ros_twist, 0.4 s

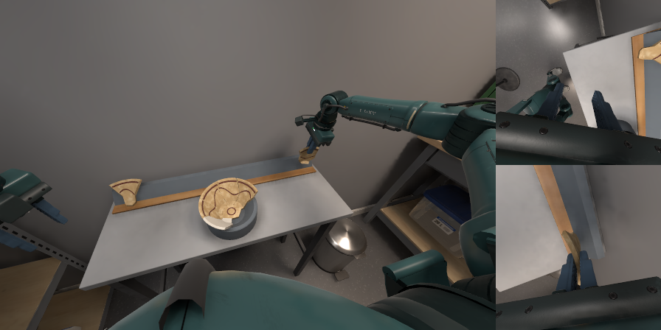R 566 -404 129, 19 2 -98, 98 -8 19, 7. L 366 330 212, 0 -1 -100, 87 -49 0, 47. Base. Head -15 42. Camera 110 -22 530, 72 -19 -67, -26 -97 0

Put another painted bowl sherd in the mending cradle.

right_twist: {linear: {x: -0.064, y: 0.055, z: 0.094}, angular: {x: 0.34, y: 0.00, z: -0.62}}
right_gripper: {position: 0.000}
left_twist: {linear: {x: 0.000, y: 0.000, z: 0.000}, angular: {x: 0.00, y: 0.00, z: 0.00}}
left_gripper: {position: 0.047}
cmd_vel: {linear: {x: 0.000, y: 0.000}, angular: {z: 0.000}}
head: {pan: 0.00, tilt: 0.00}
